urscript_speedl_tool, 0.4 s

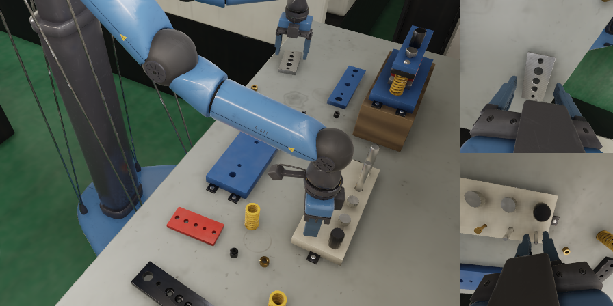R 173 730 485, 0 100 0, -16 0 -99, 26. L 201 745 1145, 0 100 0, -96 0 27, 78. Base. Camera 789, 0 73 69, 100 0 0

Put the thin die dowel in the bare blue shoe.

speedl(in_tool([0.000, 0.000, 0.000, 0.00, 0.00, 0.00]), a=5) # right
rq_move(255) # right
speedl(in_tool([0.000, 0.000, 0.000, 0.00, 0.00, 0.00]), a=5) # left
rq_move(43) # left
set_base([0.000, 0.000, 0.000])
